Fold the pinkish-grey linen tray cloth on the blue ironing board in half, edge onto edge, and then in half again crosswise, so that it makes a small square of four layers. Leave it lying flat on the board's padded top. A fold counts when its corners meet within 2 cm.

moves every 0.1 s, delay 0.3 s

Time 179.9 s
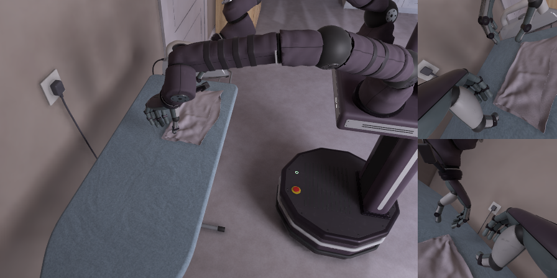C546 R479655464455586476418450471036t515516640i521568640m504567641r487568636l473570621e591583537 L466670430500600501565501424036t515484639i521433640m504433640r487432636l472429621e570595416

R515497473501474502500e495510492
R519503477504475498500e495511492
R521508484507476495500e495510492
R522513491510478493500e495510492
R521516499513481492500e495510491
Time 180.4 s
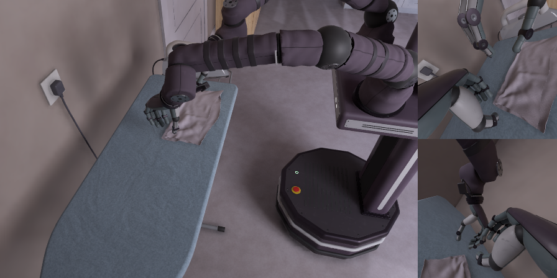C546 R482651449461582458438443446036t515516640i521568640m504567641r487568636l473570621e590585533 L466670430500600501565501424036t515484639i521433640m504433640r487432636l472429621e570595416

R519518506516484491500e496510491
R517518512517487491500e497509492
R514518517518491490500e497509492
R511516521518494491500e497508493
R508514522518496492500e497508493
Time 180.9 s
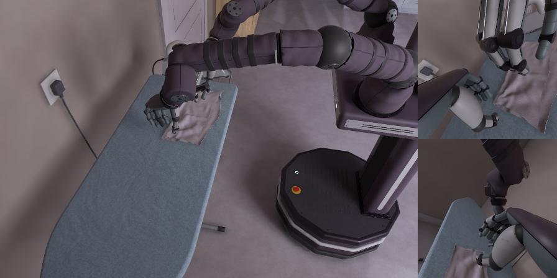C546 R492658447482591464452460422036t515516640i521568640m504567641r487568636l473570621e589589530 L466670430500600501565501424036t515484639i521433640m504433640r487432636l472429621e570595416

R506511522517498493500e497508493
R505509521515499494500e497507494
R503507520513500496500e498506494
R502504517511501497500e498505495
R502502513509501498500e499505496
